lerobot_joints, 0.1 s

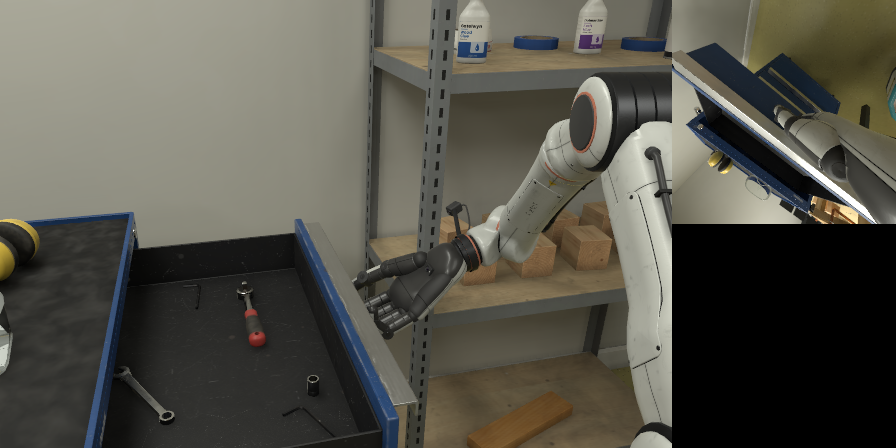R joints 58 41 96 37 101 8, 585 -301 143, 66 68 31, 26 19 -95, 0, tips 92 135 113, 33 115 149, 7 120 158, -19 112 150, -45 97 129. Torso joints 449. Camera 148 454 606, 47 -78 -40, -86 -52 0
{"j1.pos": 57.8, "j2.pos": 40.6, "j3.pos": 95.6, "j4.pos": 37.3, "j5.pos": 101.5, "j6.pos": 8.3, "grip.pos": 0, "thumb_x.pos": 91.8, "thumb_y.pos": 135.4, "thumb_z.pos": 113.0, "index_x.pos": 33.3, "index_y.pos": 114.5, "index_z.pos": 149.1, "middle_x.pos": 7.4, "middle_y.pos": 119.5, "middle_z.pos": 157.6, "ring_x.pos": -18.5, "ring_y.pos": 111.7, "ring_z.pos": 150.4, "little_x.pos": -45.3, "little_y.pos": 97.5, "little_z.pos": 129.2, "t1.pos": 448.6}

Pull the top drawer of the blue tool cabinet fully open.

{"j1.pos": 58.5, "j2.pos": 40.7, "j3.pos": 95.3, "j4.pos": 36.4, "j5.pos": 101.7, "j6.pos": 8.3, "grip.pos": 0, "thumb_x.pos": 91.6, "thumb_y.pos": 135.6, "thumb_z.pos": 113.7, "index_x.pos": 33.4, "index_y.pos": 113.3, "index_z.pos": 148.3, "middle_x.pos": 7.4, "middle_y.pos": 119.5, "middle_z.pos": 157.6, "ring_x.pos": -18.5, "ring_y.pos": 111.3, "ring_z.pos": 150.3, "little_x.pos": -45.2, "little_y.pos": 97.5, "little_z.pos": 129.0, "t1.pos": 448.6}
